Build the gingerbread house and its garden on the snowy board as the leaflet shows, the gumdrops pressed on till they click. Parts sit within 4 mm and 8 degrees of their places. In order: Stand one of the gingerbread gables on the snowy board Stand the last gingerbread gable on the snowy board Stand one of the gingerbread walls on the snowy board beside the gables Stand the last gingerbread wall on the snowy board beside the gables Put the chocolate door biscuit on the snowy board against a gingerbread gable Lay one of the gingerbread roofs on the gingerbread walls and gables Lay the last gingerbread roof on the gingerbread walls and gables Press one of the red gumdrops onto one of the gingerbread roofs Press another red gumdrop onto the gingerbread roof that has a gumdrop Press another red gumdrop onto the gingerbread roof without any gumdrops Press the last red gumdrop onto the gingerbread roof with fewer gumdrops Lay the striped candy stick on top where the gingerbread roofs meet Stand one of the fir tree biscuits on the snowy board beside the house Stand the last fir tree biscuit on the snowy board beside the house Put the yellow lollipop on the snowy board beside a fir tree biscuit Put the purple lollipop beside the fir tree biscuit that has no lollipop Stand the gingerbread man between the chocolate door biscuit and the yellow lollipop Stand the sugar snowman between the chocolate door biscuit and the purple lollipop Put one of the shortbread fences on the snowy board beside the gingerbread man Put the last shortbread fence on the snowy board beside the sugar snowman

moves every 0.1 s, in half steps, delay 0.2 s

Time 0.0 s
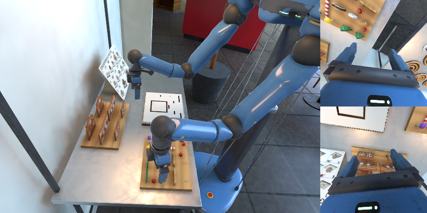C540 R474660471500600500531500405094e548627489 L510658348500600500531500405094e580624377

hold
B500500498
B501500492
B502501483
B503502474
B504502466
B505502459
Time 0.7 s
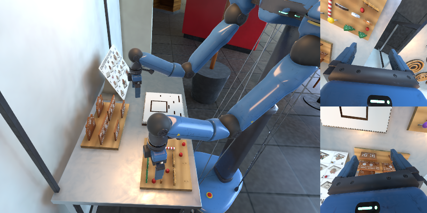C540 R475660476500600500527500404094e549627491 L506658352500600500527500404094e578624378

B505502452
B506502446
B507502440
B508503434
B508503429
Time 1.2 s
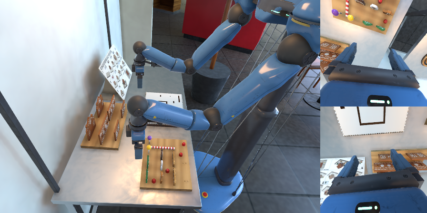C540 R479660503500600500509500400094e554627502 L486658375500600500509500400094e563624387

R500500500 B508503426
B509504423
B509504421
L502498499 B509503420
B509503421
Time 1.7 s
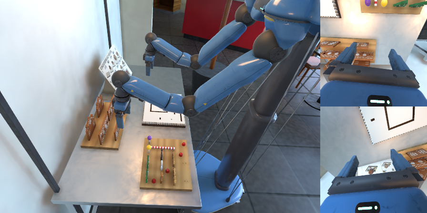C540 R494660542500600500481500402094e566627520 L465659417500600500481500402094e543624406

B509504421
B509504422
B509503425
B508503428
B507503432
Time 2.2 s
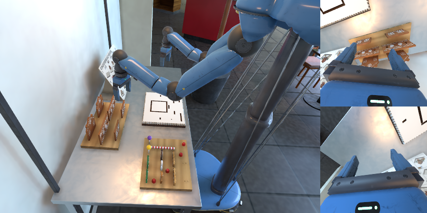C540 R522661577500600500452500412094e584627534 L457658467500600500452500412094e528624433

B507503438
B507502444
B506502450
B505502457
B504502464
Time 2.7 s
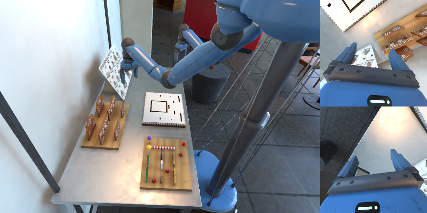C540 R552660597500600500432500427094e602627541 L462658507500600500432500427094e522624457

B503501472
B502501481
B501501489
hold
hold
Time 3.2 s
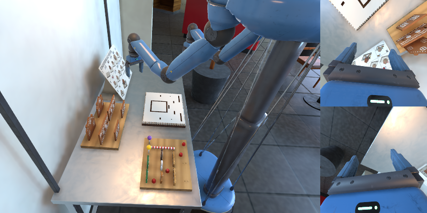C540 R567661604500600500424500435094e611627543 L467658524500600500424500435094e521624470

hold
hold
hold
hold
R500508500e500508500 L500508500e500508500
R500522500e500524500 L500522500e500524500
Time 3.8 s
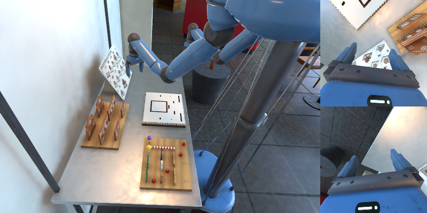C540 R567660604500600500424500435094e612627543 L468658524500600500424500435094e521624471

R501536498e500538500 L501536498e500538500
R500542500e500542500 L500542500e500542500
R500540500e500540500 L500540500e500540500
R500530500e500534500 L500530500e500534500
R501514498e500518500 L500514500e500518500
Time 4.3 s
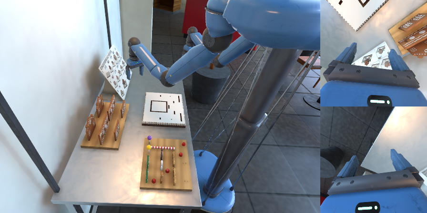C540 R567668604500600500424500435094e612634543 L468666524500600500424500435094e521632471

hold
hold
hold
hold
L494500494500502500500
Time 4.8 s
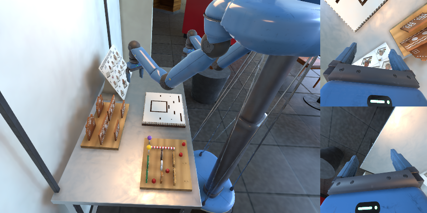C540 R567672604500600500424500435094e612639543 L467670524500600500424500435094e521636471

L486498484503506499500
R500500500 L473496471504510498500
L461496457507516497460
L449494442509520496460
L439492431511524497460
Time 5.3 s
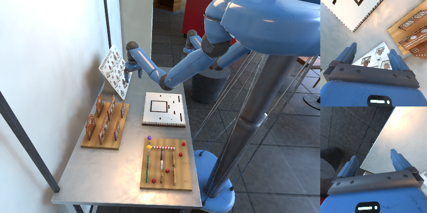C540 R567672604500600500424500435094e612639543 L464670521501600502421502438094e520636469

L435492426511528497500
L434492425511528497500
L431492426512526500460
L431496426515526502500
L430500428516526505500
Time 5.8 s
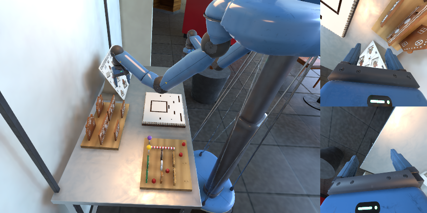C540 R567672604500600500424500435094e612639543 L447668503506599511409510459064e511634459

L429500429518526509500
L428502434519526512500
L431506440520526513500
L438506452519522514500
L450508464516518512500
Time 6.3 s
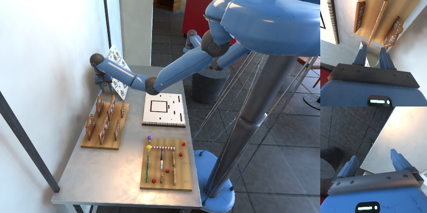C540 R567672604500600500424500435094e612639543 L427668483505596526401509486038e500629448

L465516480511512509500
L478522493507506507500
L489522503504504505500
L497516505
L501508506
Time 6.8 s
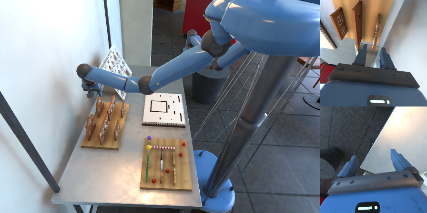C540 R567672604500600500424500435094e612639543 L415672475501592539400501502038e493624441

L502504501
hold
hold
hold
L500506504
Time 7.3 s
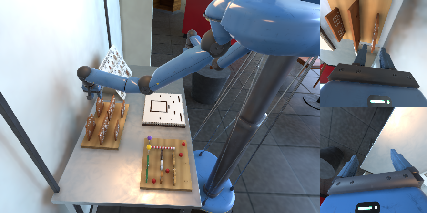C540 R567672604500600500424500435094e612639543 L414674476501592539400500502038e493624442

L499516509
L500530514
L501540517
L501540517
L499534516
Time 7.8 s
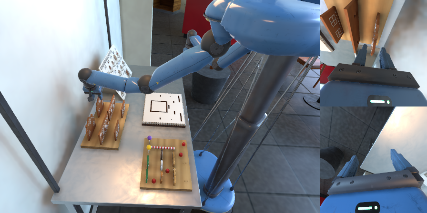C540 R567672604500600500424500435094e612639543 L414680478501592539400500502038e493624442

L500524512
L501516506
L501508503
hold
hold
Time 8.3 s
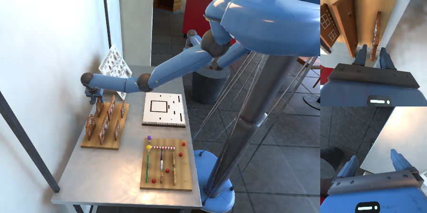C540 R567672604500600500424500435094e612639543 L414687481501592539400500502038e492622444

L501498498500500500461
hold
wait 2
L500500500
hold
hold
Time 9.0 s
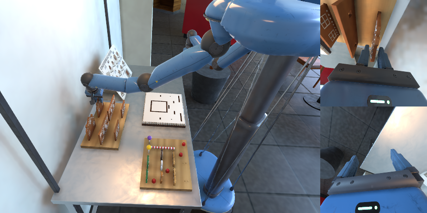C540 R567672604500600500424500435094e612639543 L414687481501592539400500502020e492622444

hold
L500498500
L500492500
L500482500
L500472500
L503462499501498498500
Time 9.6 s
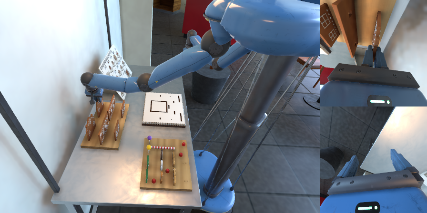C540 R567672604500600500424500435094e612639543 L414686481501592539400500502012e492622444

L504448500503494499500
L506436502506490499500
L518424505509482496500
L533418507513474494500
L550422510515472495500
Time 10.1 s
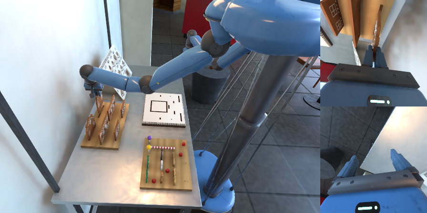C540 R567672604500600500424500435094e612639543 L415672482499591542400501496012e494625444

L565430513513474499500
L581446518508486505500
L590464521503498511500
L596486525496510514500
L596504527489518517500
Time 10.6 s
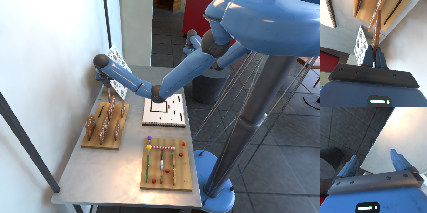C540 R567672604500600500424500435094e612639543 L433654485488586549403501476012e508637442

L597516530489516514500
L598522528491510506500
L597526526496504500500
L598528524500498493500
L598528524501496487500
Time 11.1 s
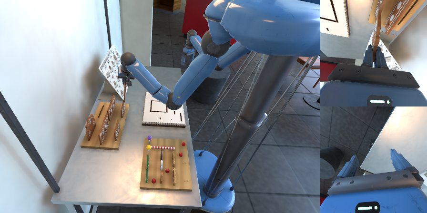C540 R567672604500600500424500435094e612639543 L459656492483589543402488487012e529648443

L597530523500500486500
L595536522497508489500
L593540521495514490500
L579544517495518492500
L559544511495518497500
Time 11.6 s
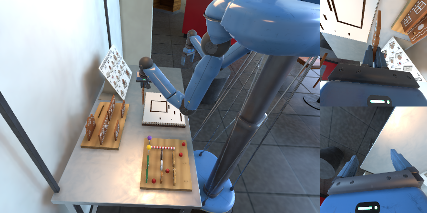C540 R567672604500600500424500435094e612639543 L487666498493590542401498489012e548653439

L535540505497512498500
L513534501498506499500
L503526499
L501516498
L500508500
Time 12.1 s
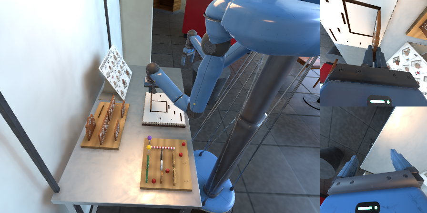C540 R567672604500600500424500435094e612639543 L498677500500592539400500500012e557654434

L500502500
hold
hold
L501500498
L501504498
L501506498
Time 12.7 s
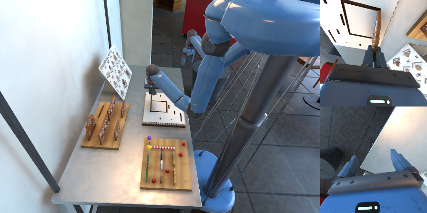C540 R567672604500600500424500435094e612639543 L498678500500592539400500500012e558654434

L501508498500502500500
L499508497
L499508497
L501508498
L501508498
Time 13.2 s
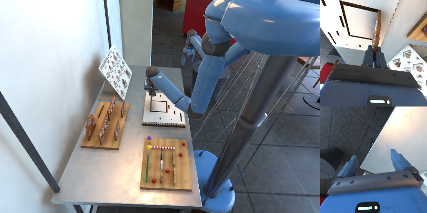C540 R567672604500600500424500435094e612639543 L498681500500592539400500501012e559654433

L500508500
L500510500
L500508500
L500506500
L501504498
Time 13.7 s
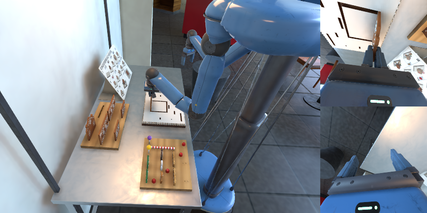C540 R567672604500600500424500435094e612639543 L498683500500592539400500501012e559654432

L501502498
hold
hold
L500502500500500500515
L500502500500500500504
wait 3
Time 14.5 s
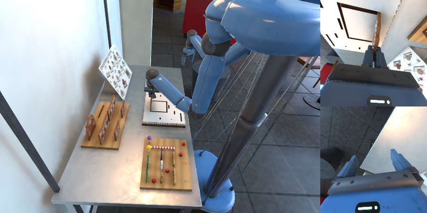C540 R567672604500600500424500435094e612639543 L498684500500592539400500501011e560654432

hold
L501494498
L502486494
L502476489500500500514
L500464486
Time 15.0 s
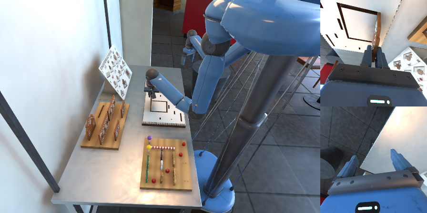C540 R567672604500600500424500435094e612639543 L498684499500592539400500501016e560654432

L497456482
L498456480
L487462475501498503508
L467472465505496508500
L448482455507494511500
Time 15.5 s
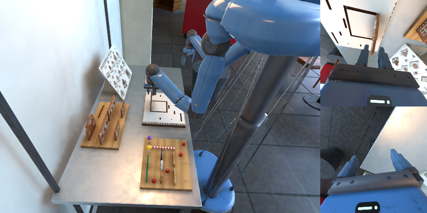C540 R567672604500600500424500435094e612639543 L498674495500592539400500501030e559654433

L430488446506492513500
L420494440506492513500
L416498438504494512500
L418500439502496508500
L416500438501498506500
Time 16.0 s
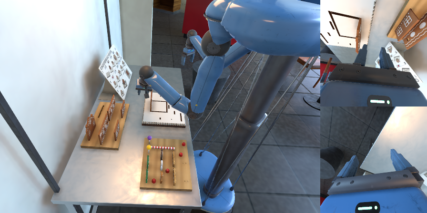C540 R567672604500600500424500435094e612639543 L482669482488589544401490494038e556654433

L418500439
L419500437499500502500
L422500437498502499500
L422500437
L422500437498502496500
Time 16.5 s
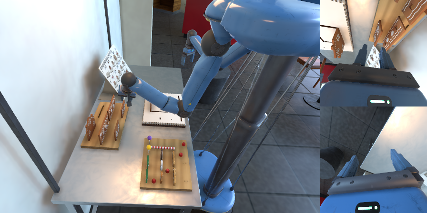C540 R567672604500600500424500435094e612639543 L459669465484588546401486493038e540652433

L424500436499504494500
L425500436497504493500
L424500433495504492500
L424498433495504492500
L426498434494504494500
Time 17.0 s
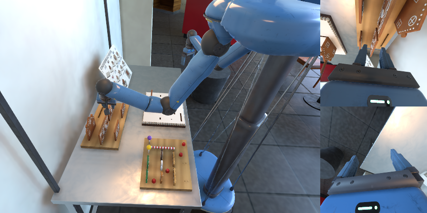C540 R567672604500600500424500435094e612639543 L437670448490589545400491497038e518644428

L431500437494504494500
L441502444494504494500
L455508460493502496500
L472516480495500497500
L487520494496500500500
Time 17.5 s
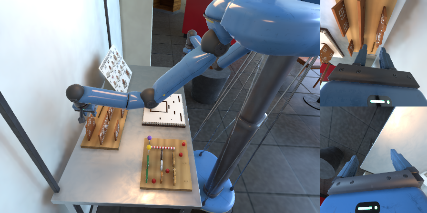C540 R567672604500600500424500435094e612639543 L417670430499591542400498502038e496627420

L496520502
L498514506
hold
hold
hold
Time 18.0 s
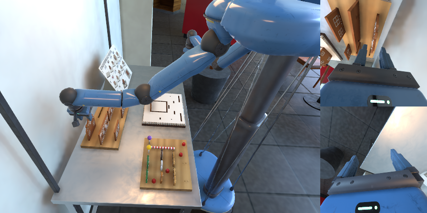C540 R567672604500600500424500435094e612639543 L413675428501592539400500502038e492622419

L500506507
L500514512499500497500
L499528516
L499538516
L501540517
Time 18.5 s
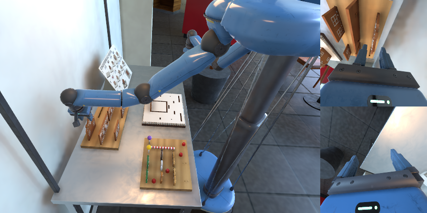C540 R567672604500600500424500435094e612639543 L413677430501592539400501502038e491622420

L500534514
L500526512
L500518507
L501508503
hold
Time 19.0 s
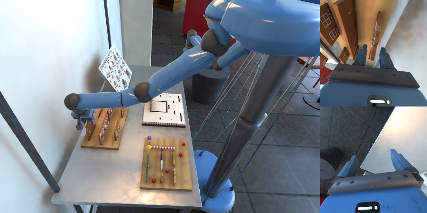C540 R567672604500600500424500435094e612639543 L413687434502592539400501502038e491621422

L500498500499500502462
hold
hold
hold
hold
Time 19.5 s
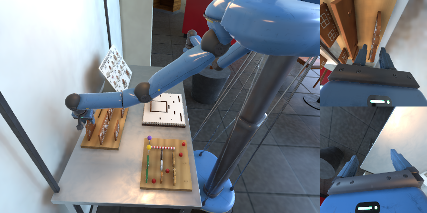C540 R567672604500600500424500435094e612639543 L413687434501592538400500502034e491622423

hold
hold
L500492500
L500482500
L500472500
L502464501503500499500
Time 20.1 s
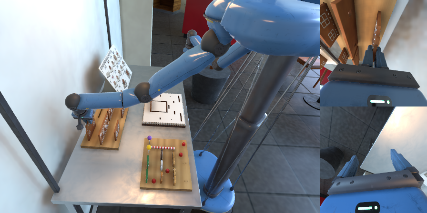C540 R567672604500600500424500435094e612639543 L413687434501592538400500502012e491622423

L507452507509498501500
L512444515516496505500
L522440526525496509500
L535438534530496512500
L550436541530498512500
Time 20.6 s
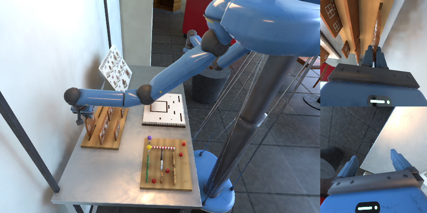C540 R567672604500600500424500435094e612639543 L414676436498590544400498500012e494625422

L562438548529500514500
L569442555525502513500
L573450557519502512500
L573458560510502511500
L572466562500502512500
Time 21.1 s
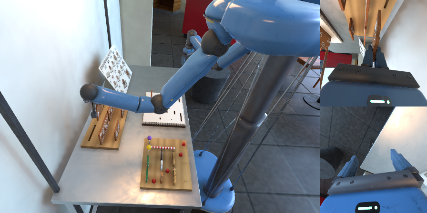C540 R567672604500600500424500435094e612639543 L428659448487575565401486496012e511639423

L573470565493500512500
L572474566487496509500
L571476564485492509500
L572476562486490510500
L577476558492490509500
